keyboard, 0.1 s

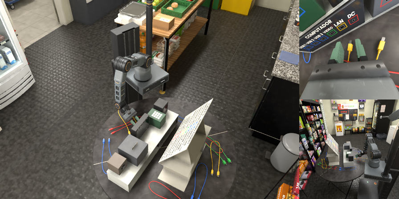R -85 1471 1190, 67 51 -54, -71 20 -68, 34. Base. Camera 1535, 1 72 70, 100 -1 0

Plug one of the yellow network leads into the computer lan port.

> f1 w1 k2 j2 z3
